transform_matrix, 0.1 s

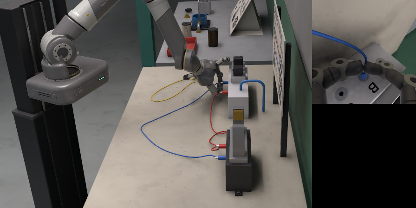R 460 530 49, 19 73 -65, -32 67 67, 0, tips 0 -13 157, 30 108 170, 0 9 158, -30 108 170. Base. Camera 1383 -1236 962, -53 72 -45, 83 55 -8
matrix: -0.928 -0.319 0.195 0.460 -0.078 0.675 0.734 0.530 -0.365 0.666 -0.651 0.049; gripper: 0.000; thumb: 0.000 -0.013 0.157; index: 0.030 0.108 0.170; middle: 0.000 0.009 0.158; ring: -0.030 0.108 0.170
base: 0.000 0.000 0.000

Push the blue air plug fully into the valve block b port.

matrix: -0.925 -0.323 0.202 0.466 -0.072 0.669 0.739 0.532 -0.374 0.669 -0.642 0.051; thumb: 0.000 0.003 0.147; index: 0.030 0.101 0.174; middle: 0.000 -0.015 0.142; ring: -0.030 0.100 0.174
